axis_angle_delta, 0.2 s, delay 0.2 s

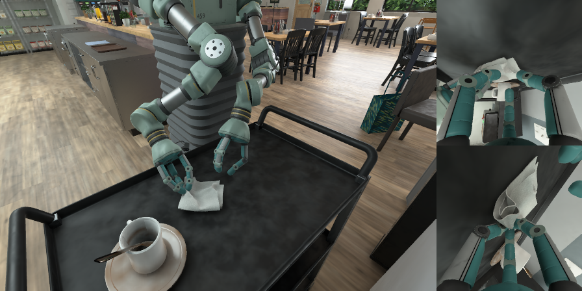R 461 -378 836, 77 0 -63, 63 -13 77, 1, tips 0 -6 148, 9 6 148, -7 6 148. L 494 -258 865, 24 -62 -75, 67 67 -33, 35, tips 0 23 146, 22 -13 147, -24 -14 146. Camera 862 -554 1279, -65 49 -57, 62 79 -2

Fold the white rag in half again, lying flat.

right position: 0.0 0.0 0.0; rotation: -0.75 -0.01 -0.66 0.1; gripper: 3.8; thumb: 0.0 2.8 -1.9; index: -3.4 -2.0 -3.0; middle: 3.4 -2.1 -3.1
left position: -0.2 -1.9 -1.1; rotation: 0.92 0.40 0.05 3.1; gripper: 2.3; thumb: 0.0 -0.7 0.0; index: -0.6 0.4 0.0; middle: 0.4 0.3 0.0
